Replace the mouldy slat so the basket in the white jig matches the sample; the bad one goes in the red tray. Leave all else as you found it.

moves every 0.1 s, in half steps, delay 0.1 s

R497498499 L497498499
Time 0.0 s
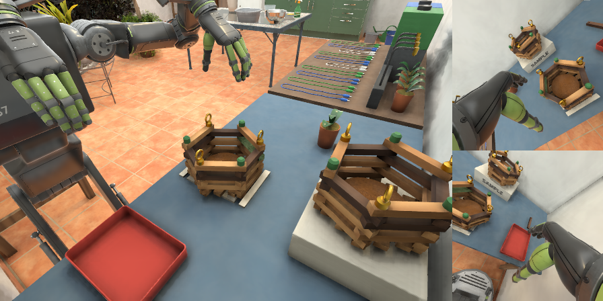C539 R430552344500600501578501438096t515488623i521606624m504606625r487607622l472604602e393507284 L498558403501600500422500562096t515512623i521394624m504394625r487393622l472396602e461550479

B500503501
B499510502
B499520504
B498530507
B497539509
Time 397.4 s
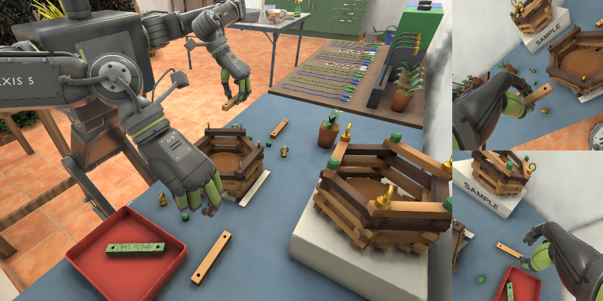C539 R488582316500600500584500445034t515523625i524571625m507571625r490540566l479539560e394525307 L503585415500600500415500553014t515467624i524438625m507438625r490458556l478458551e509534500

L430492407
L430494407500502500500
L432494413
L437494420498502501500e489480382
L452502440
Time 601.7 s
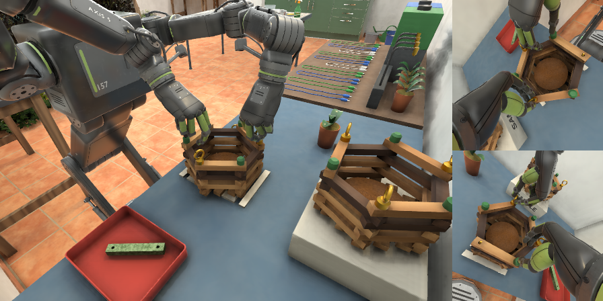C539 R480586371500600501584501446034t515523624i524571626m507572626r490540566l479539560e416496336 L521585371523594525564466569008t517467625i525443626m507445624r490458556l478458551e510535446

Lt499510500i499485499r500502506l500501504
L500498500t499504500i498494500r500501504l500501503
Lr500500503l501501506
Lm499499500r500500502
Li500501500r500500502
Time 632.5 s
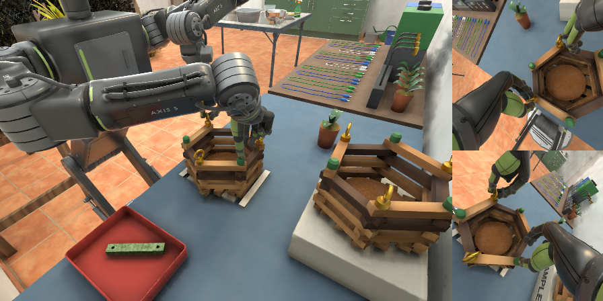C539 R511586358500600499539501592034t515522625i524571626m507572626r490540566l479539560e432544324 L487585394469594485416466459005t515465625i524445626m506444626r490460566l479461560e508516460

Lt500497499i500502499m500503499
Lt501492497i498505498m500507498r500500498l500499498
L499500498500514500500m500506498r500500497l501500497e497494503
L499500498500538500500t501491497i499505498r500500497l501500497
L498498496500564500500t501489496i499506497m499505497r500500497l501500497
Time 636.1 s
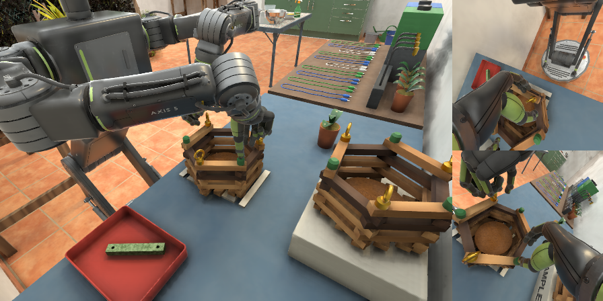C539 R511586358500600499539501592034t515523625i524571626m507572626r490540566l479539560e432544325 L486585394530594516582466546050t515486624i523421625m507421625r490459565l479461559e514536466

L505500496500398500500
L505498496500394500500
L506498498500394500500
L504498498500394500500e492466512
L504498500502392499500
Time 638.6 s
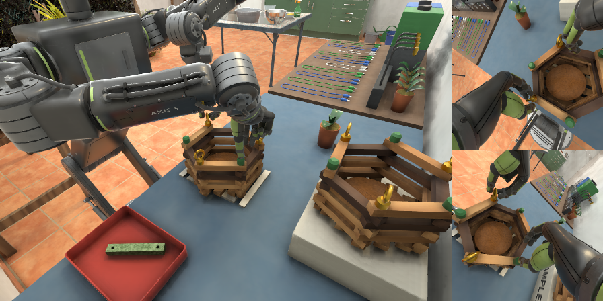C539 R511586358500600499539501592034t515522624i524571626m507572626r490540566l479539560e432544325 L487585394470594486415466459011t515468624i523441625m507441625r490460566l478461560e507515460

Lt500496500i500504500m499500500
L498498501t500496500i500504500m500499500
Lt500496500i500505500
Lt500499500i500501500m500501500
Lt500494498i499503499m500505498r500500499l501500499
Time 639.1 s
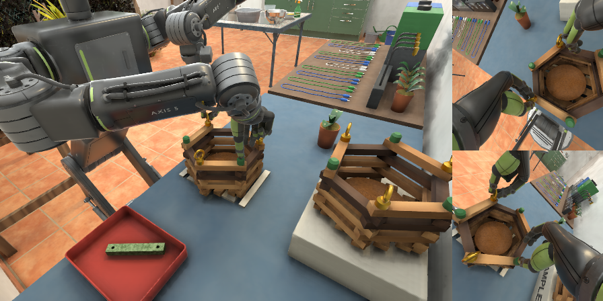C539 R511586358500600499539501592034t515522624i524571626m507572626r490540566l479539560e432544325 L487585394470594486415467459004t515463625i524446626m507441626r490460566l478461560e507515460

Lt501487495i498505497m499508496r500500497l501500497
Lt502484494i498507497m499509496
Rt499501500 Lr500500497l501500497
Li499507497r500500497l501499497
hold
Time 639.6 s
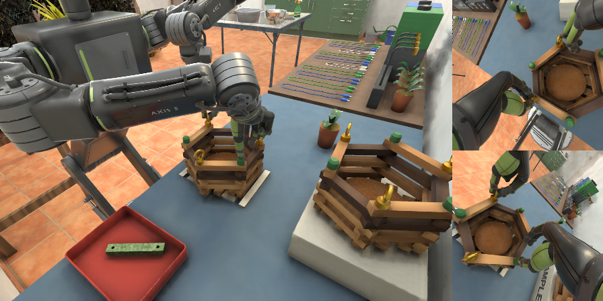C539 R511586358500600499539501592034t515522624i524571626m507572626r490540566l479539560e432544325 L487585394470594486415467459001t515461624i523447625m506443625r490460561l479461556e507515460

Lr500500497l500500498
L500498500498514501500t502485494r500499497l500500498
L499498498498538501500
L500498496501564502500
L500498494501588502500i498508497r500499498l500499498e511514526
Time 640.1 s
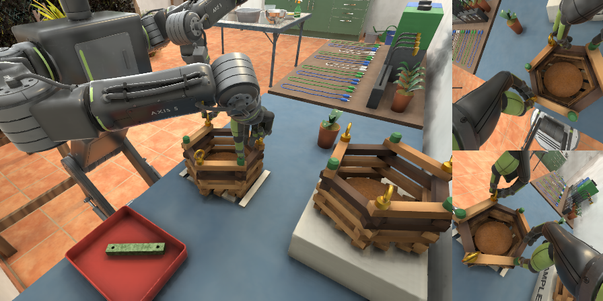C539 R511586358500600499539501592035t515522624i524571626m507572626r490540566l479539560e432544324 L487585394467594495407466483001t516461624i523446625m506444625r490459558l479460553e508517462

L497498493498600501500
L495498493498606501500
Rt500502500 L493498494499606503500t500486495r499498499l500499499e510522530
L491498495499606503500e509522527
L491498495498606501500e510528520
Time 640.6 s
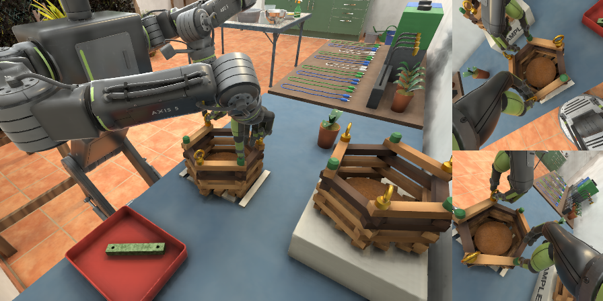C539 R512586358500600499539501592035t516522624i524571626m507572626r490540566l479539560e432544324 L487585394477594525435466568001t515461624i523446625m506444625r490457556l478459551e511523470

L490498497498606501500e510530513
Rt499503500 L488498498501608502500e509528507
L487498501501606502500
L488498503501606502500
L489498505501606502500
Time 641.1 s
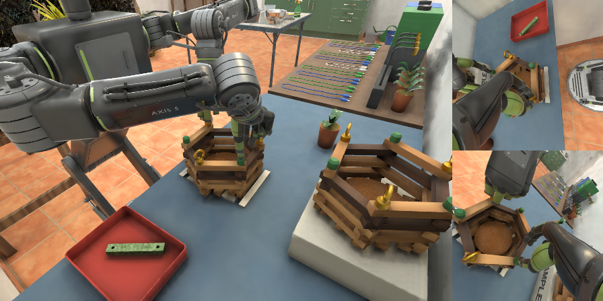C539 R512586358500600499539501592034t516522624i524571626m507572626r490540566l479539560e432544324 L487585393509594533523466591001t515461624i523446625m506444625r490457556l478459551e514531471

L490498506500606500500e504526479
L490498508500608500500e502520473
L492498507501596502500e501520471
L494498507503576501500e500514474
L496496506502550499500t501492498i500504499m500503499e499506481
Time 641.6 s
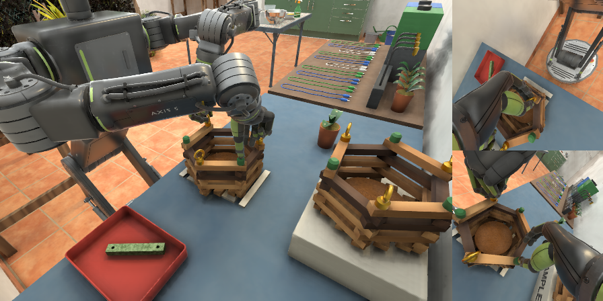C539 R512586358500600499539501592034t516523624i524571626m507572626r490540566l479539560e432544324 L486585393531594513586466538001t515462624i522447625m506445624r490457556l478459551e514537465

Rt498502501 L498496505502522499500t500499500i500499500m500499500
Lt500502500i500498500m500497500
L499498503t500503500i500496500m500495500
Rt499501500 Lt500510500i500489500m500490501r500501502l500501501
Lt501523499i500476499m500479500r501503503l501502505
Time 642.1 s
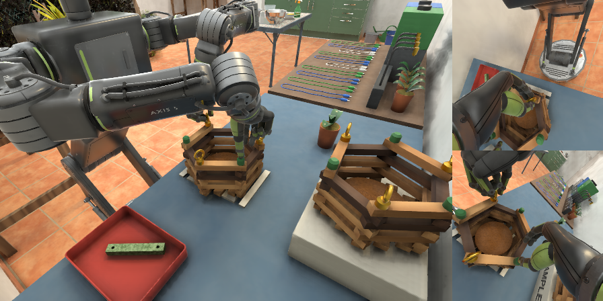C539 R511586358500600499539501592034t515523625i524571626m507572626r490540566l479539560e432544324 L486585394533594510589466529012t514467624i523441625m506439625r490457556l478459551e514537464

Lt500519500i500480500m500482501r500502506l500501504
Li501488500m500489500r500501504
Rt500501499 Lt500503500l501501504
Lr500500502l501501504
Lr500500502
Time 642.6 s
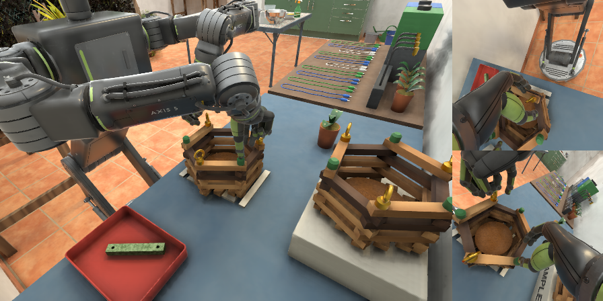C539 R511586358500600499539501592034t515522624i524571626m507572626r490540566l479539560e432544325 L486585394533594510589466529049t515486624i524421625m506421625r490460562l479461558e514537463

Lr500500502l500500502
L498498501500488500500r500500502
L499498498500464500500r500500502
L501500497500436500500r500500502
L503500497500412500500e499482524
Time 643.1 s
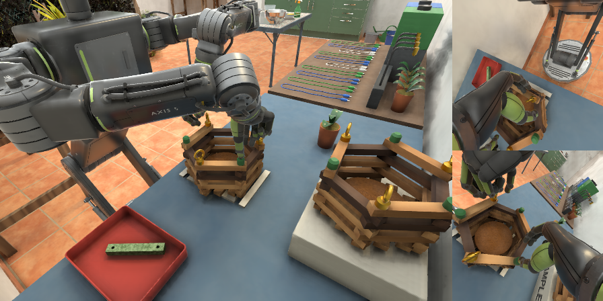C539 R511586358500600499539501592034t515522624i524571626m507572626r490540566l479539560e432544324 L486585394529594519578466552050t515486624i524421625m506421625r490460565l478461560e514536466

Rt499502501 L505498496500398500500
L505498496500394500500
L504498498500394500500e493468520
L504498498500394500500
L506498500500392500500
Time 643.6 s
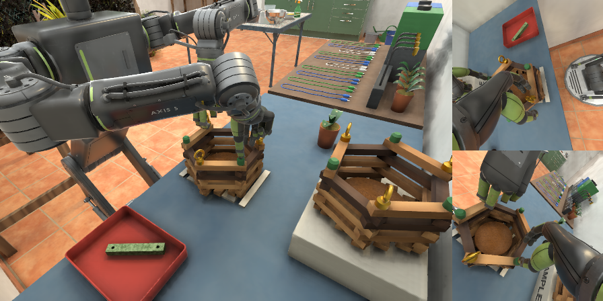C539 R511586358500600499539501592034t515522625i524571626m507572626r490540566l479539560e432544324 L487585394500594534500466594050t515486624i524421625m506421625r490460566l478461560e513528471

L507498501502394499500
L505500502502394499500
L503500503499394498500e488466481
L502498506501394497500t500495500i500505500m500505500
L502498506502392499500
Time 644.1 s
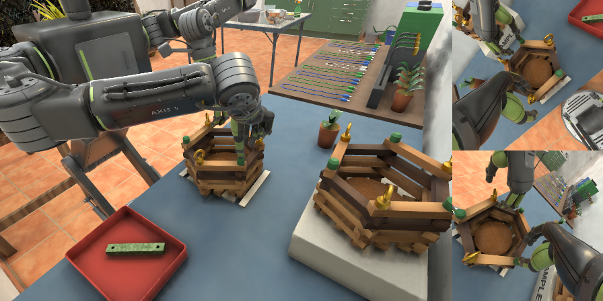C539 R511586358500600499539501592034t515522625i524571626m507572626r490540566l479539560e432544325 L487585394471594518420466549047t515485624i524422625m506422625r490460566l478461560e510520468

L502500506500394500500t500495500i500505500m500505500e487476468
L500498506500394500500t500496500i500505500m500505500
L498498505502404499500t500496500i500505500m500505500
L498498505502424499500t500496500i500505500m500505500
L499498503500450500500t500496500i500505500m500505500
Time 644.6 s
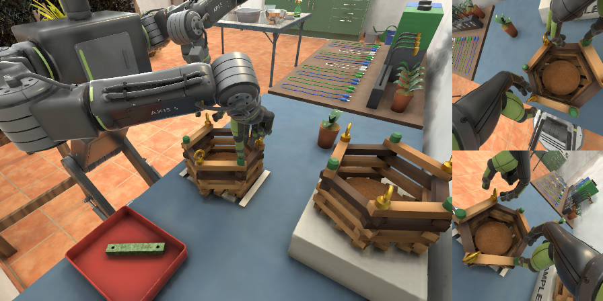C539 R511586358500600499539501592034t515523625i524571626m507572626r490540566l479539560e432544325 L487585394468594488412466467032t515478624i524430625m506431625r490460566l478461560e508516461

Rt500501500 Lt500496500i500505500m500505500
L498500501500496500500t500496500i500505500m501505500
Rt500501499 Lt500496500i500505500m501505500
Lt500496500i500505500m500505500
Lt500495500i500505500m500505500
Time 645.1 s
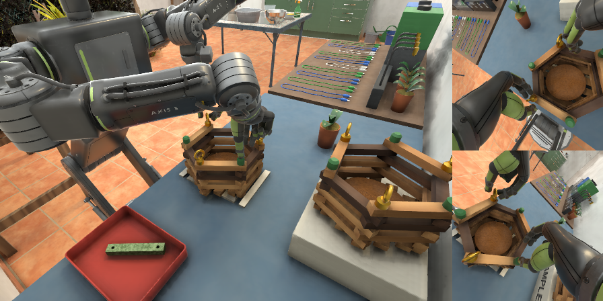C539 R511586358500600499539501592034t515522624i524571626m507572626r490540566l479539560e432544325 L487585394470594485416466459018t515472624i524438626m507439625r490460566l478461560e507515460

Lt500495500i500505500m500505500
Lt500495500i500506500m500505500
Lt500495500i500506500m500500499
Rt500501501 Lt500495500i500506500m500499499
Lt500495500i500505500
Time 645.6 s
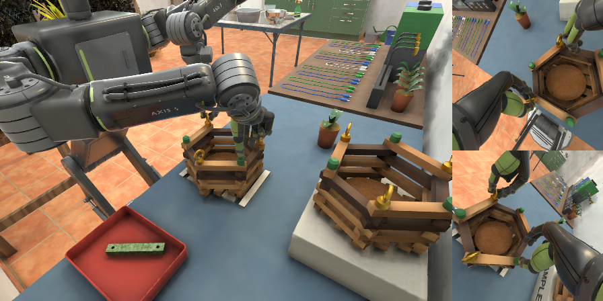C539 R512586358500600499539501592035t515522624i524571626m507572626r490540566l479539560e432544324 L487585394470594485415466459005t515464625i524446626m507442625r490460566l478461560e507515460

Lt500495500i499501499
Lt500496498i498505498m500502499
L499500498500514500500t501490496i498508497m499505498r500500498l501499498
L501500497500538500500t501484493i498509496m499508497r500500497e501500508
Rt499502500 L498498494500564500500t502482493r500500497l501500497
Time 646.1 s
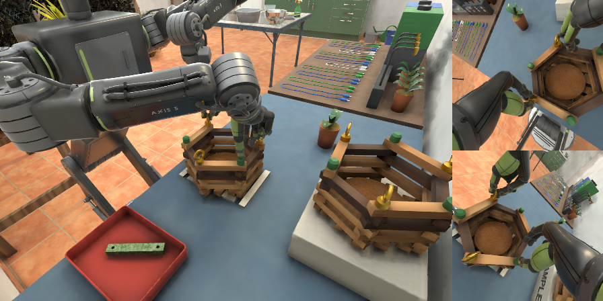C539 R512586358500600499539501592035t516522624i524571626m507572626r490540566l479539560e432544325 L487585394468594490411466470001t515463624i523450625m506443624r490460564l479460558e508515461

L497496493498588501500i499506497m500505498r500500497l501500497
L497496493499602503500t502483494i499506497r500500497
L493498492499606503500t502484494r500500497l500500498e510520530
L491498493498608501500t502483494i498506497r500500497l500500498
L490496496498608501500
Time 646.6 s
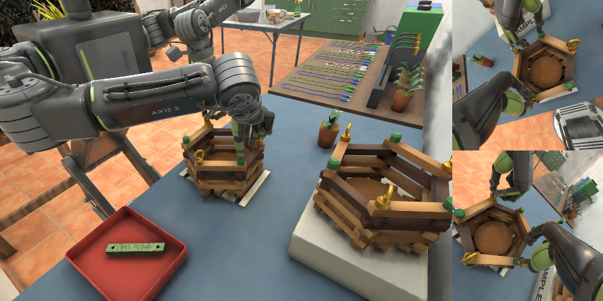C539 R512586358500600499539501592035t516522624i524571626m507572626r490540566l479539560e432544324 L488585394473594520423466554001t515462624i524450625m507443624r490460560l479460554e510521468

Rt499503500 L488498496499606503500i498506497r500499497l500499498
L486498497499606503500e510528513
L487498499499608503500e508524510
L486498502499608503500i499507497m499507497r500499499l500499499
L487498505501606502500
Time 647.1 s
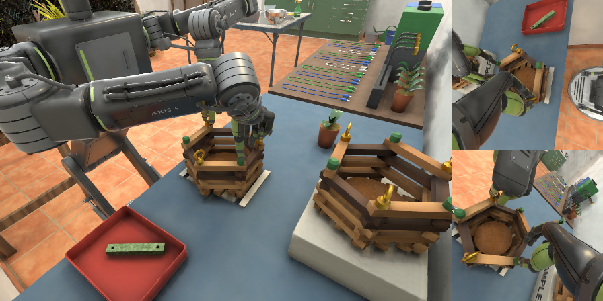C539 R512586358500600499539501592034t516522624i524571626m507572626r490540566l479539560e432544324 L487585393502594534505466594001t514462624i523450626m506443624r490459557l478459552e513529471

L488498507501606502500
Rt498502500 L489496509501608502500t503484494i498506497r499499499l500499499e504526479
L491496510501608502500e502520473
L493498509501596502500e501520471
L495496509501576502500e500516474
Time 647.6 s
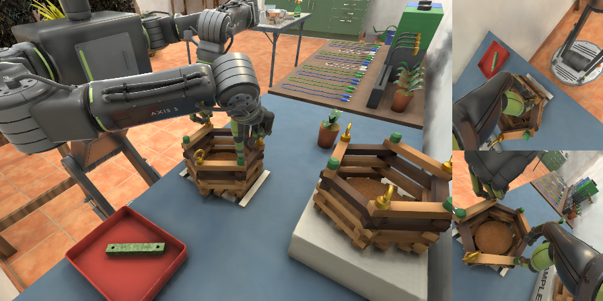C539 R511586358500600499539501592033t515523624i524571626m507572626r490540566l479539560e432544324 L486585393529594517581466549001t514462624i523450625m506444624r490458556l478458551e514536466

L497496508502550499500t502492497i499503499m500503499e500508483
L498496505502522499500t500499500i500499500m500499500
Rt499501501 L498496505t500502500i500497501m500497500
Lt500503500i500495501m500495500
Rt499500500 Lt500509499i500485500m500489500r500501502l500501502
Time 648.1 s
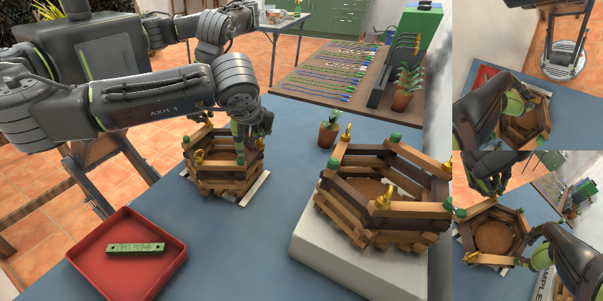C539 R511586358500600499539501592034t515523625i524571626m507572626r490540566l479539560e432544324 L486585394532594510589466529006t514466624i523448626m506441624r490458556l478458551e514537464

Lt501523499i502470498m500479501r501503503l500501503
Lt501519500i500473498r500501506l501502505
Lt501511500i500485498m500491500r500501504l501501503
Li500497500m500498500r500500503l501502504
Lr500500502
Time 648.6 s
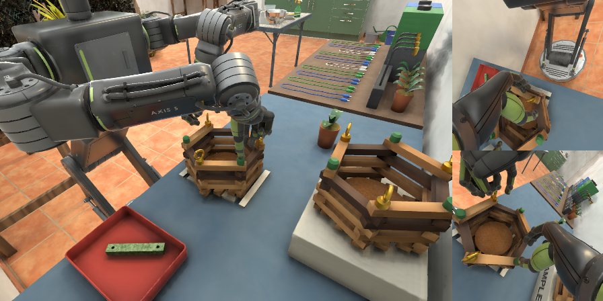C539 R511586358500600499539501592034t515522624i524571626m507572626r490540566l479539560e432544325 L486585394532594510589466529050t515486624i523420625m506421625r490460562l478460556e514537464

Lr500500502l501501503
Li500501500r500500502l500500502
L500500500500488500500r500500502
L501498497500464500500r500500502
L501498497500436500500
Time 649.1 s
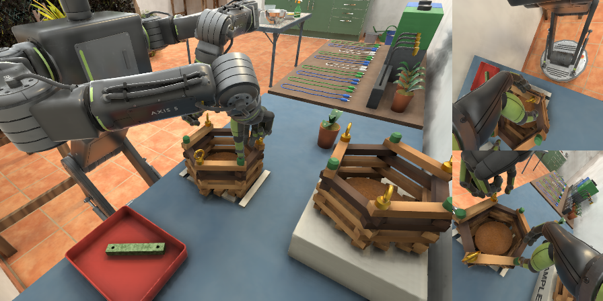C539 R511586358500600499539501592034t515522624i524571626m507572626r490540566l479539560e432544325 L486585394531594515585466540050t515486624i524421625m506421625r490460565l478461559e514536465

L503498497500412500500e499482524
L505498496500398500500
L503498497500394500500e495470524
Rt499501500 L504500498500394500500
L506498498502394499500
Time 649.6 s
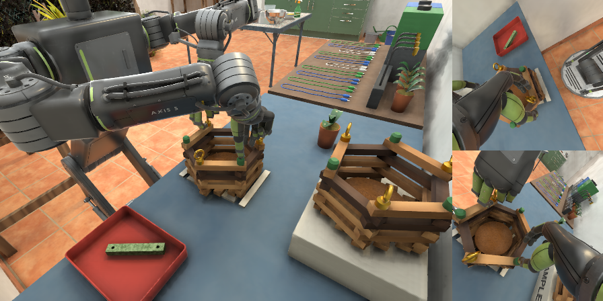C539 R511586358500600499539501592034t515522624i524571626m507572626r490540566l479539560e432544324 L486585394506594533518466592050t515486624i524421625m506421625r490460566l478461559e513530471

L506498500502394499500
L504498500500394500500e490466497
L503500503499394498500
L504498505501394497500
L504498505502394499500t500495500i500505500m500505500e488472475
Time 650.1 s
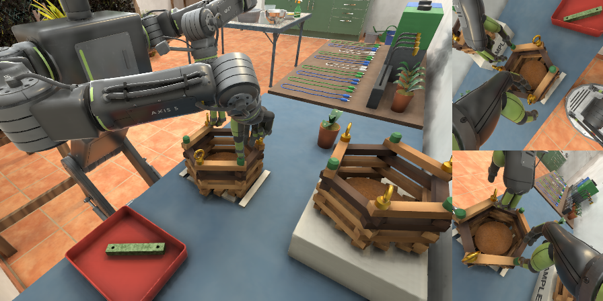C539 R511586358500600499539501592034t515522624i524571626m507572626r490540566l479539560e432544324 L487585394476594523431466564050t515486624i524421625m506421625r490460566l478461559e511522470

L502498504500394500500
L500500504500394500500t500495500i500505500m500505500
L500498506502394499500t500496500i500504500m500505500e486474465
L500498506502404499500t500496500i500504500m500505500
L500498504500424500500i500504500m500505500
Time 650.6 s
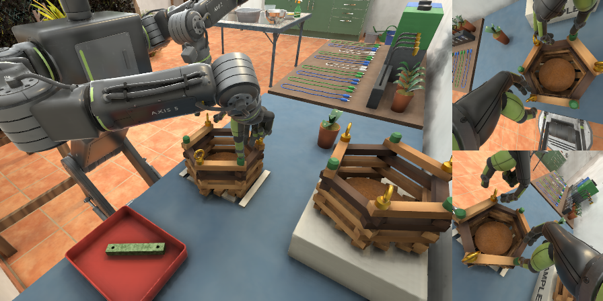C539 R511586358500600499539501592034t515522624i524571626m507572626r490540566l479539560e432544325 L487585394467594492408466479035t515479624i524428625m506429625r490460566l478461559e507515462

L499500503500450500500t500497500i500504500m500505500
Lt500496500i500504500m500505500
L498498501500496500500t500496500i500504500m500505500
Rt500501501 Lt500496500i500504500m500505500
Lt500496500i500504500m500505500
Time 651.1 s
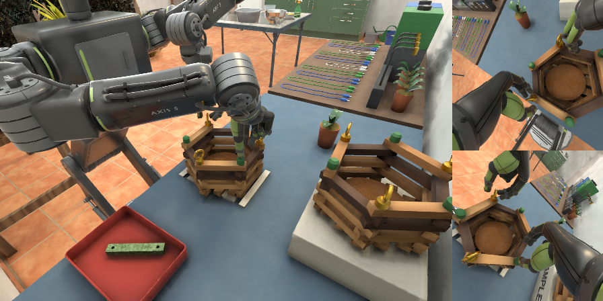C539 R511586358500600499539501592034t515522624i524571626m507572626r490540566l479539560e432544325 L487585394469594485416466459023t515474624i524435625m506437625r490460566l478461559e507515460

Lt500496500i500504500m500505500
Lt500496500i500504500m501500500
Lt500496500i500504500m500499499
Lt500496500i500505500
Rt499501500 Lt500496500i500505500
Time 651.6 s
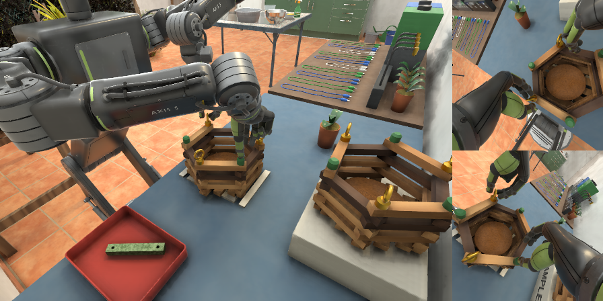C539 R511586358500600499539501592034t515522625i524571626m507572626r490540566l479539560e432544325 L487585394469594485415466459013t515468624i524441625m506438625r490460566l478461559e507515460

Lt500496500i500505500
Lt499496500i500505500m500499500
Lt499496500i500505500
Rt500501499 Lt500496500i500504500
Lt500495500i499500500
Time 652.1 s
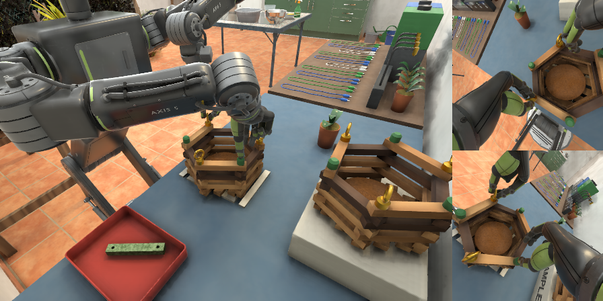C539 R511586358500600499539501592034t515522625i524571626m507572626r490540566l479539560e432544325 L487585394469594485415466459006t515463625i524447626m506437625r490460566l478461559e507515460

L501500502t501496499i499503499m500501500
Lt501490496i498506497m500504498r500499498l501500498
Lt502484493i498509496m500507497r500500497
Lr500500497l501500497
Rt499501501 Lt502484494i498508497r500500497
L500498500500504500500r500500497l501500497
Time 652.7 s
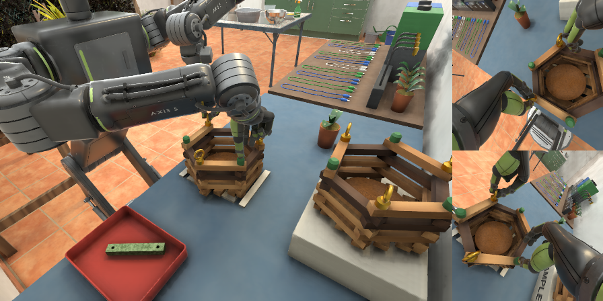C539 R511586358500600499539501592034t515522624i524571626m507572626r490540566l479539560e432544325 L487585394469594485415466459001t514461624i524449625m506440623r490460563l479461557e507515460

L502498499500524500500r500500497
L501498497500550500500t503485494r500500497l500500498
L500498496500576500500r500499497l500500498e509512522
L500498494499596503500
L499498492499606503500e512520534
